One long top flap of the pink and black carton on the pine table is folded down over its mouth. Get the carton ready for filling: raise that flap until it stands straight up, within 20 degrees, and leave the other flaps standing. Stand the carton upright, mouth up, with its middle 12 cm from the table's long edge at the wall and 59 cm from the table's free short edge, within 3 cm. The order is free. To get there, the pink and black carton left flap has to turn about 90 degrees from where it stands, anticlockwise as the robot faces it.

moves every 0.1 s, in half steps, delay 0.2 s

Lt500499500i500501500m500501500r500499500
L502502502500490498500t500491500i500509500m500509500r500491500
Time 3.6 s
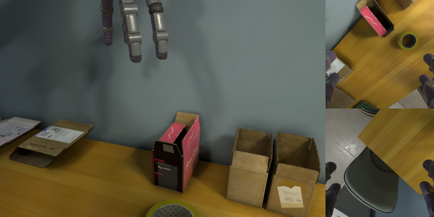C524 R576515249500600500458500591151t522413676i522587676m478587676r478413676e566468145 L486518362500600500542500409151t522588676i522412676m478412676r478588676e394461311

L505508505501472496500t500488500i500512500m500512500r500488500
L507514509501452494500t500489500i500511500m500511500r500489500
L510520511499434492500t500492500i500511500m500511500r500489500
L510524513499424492500t500495500i500511500m500511500r500489500
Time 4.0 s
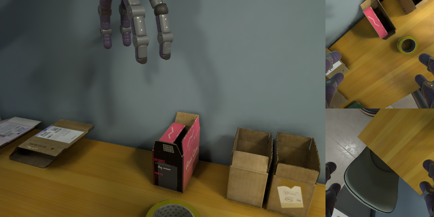C524 R576515249500600500458500591151t522413676i522587676m478587676r478413676e566468145 L488520363503600501560499420133t522576676i522424676m478424676r478576676e394461310

L512524514499422492500t500495500i500511500m500511500r500489500
L512524512496422490500t500494500i500511500m500511500r500489500
L510524513494422491500t500493500i500510500m500510500r500490500
L508526511494422491500t500492500i500504500m500504500r500496500
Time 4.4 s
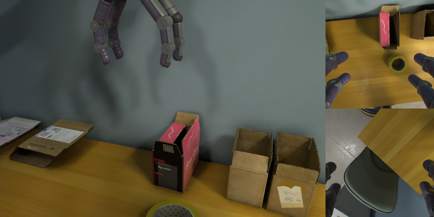C524 R576515249500600500458500591151t522413676i522587676m478587676r478413676e566468145 L491526366509600502597492476110t522567676i522439676m478439676r478561676e394459310

L508528511494422491500t500492500i500504500m500504500r500496500
L510526511493422491500t500497500i500501500m500501500r500499500
L509526509490422489500t500497500i500512499m500512499r500488499e505484493
L507528509491422491500i500502500m500502500r500498500
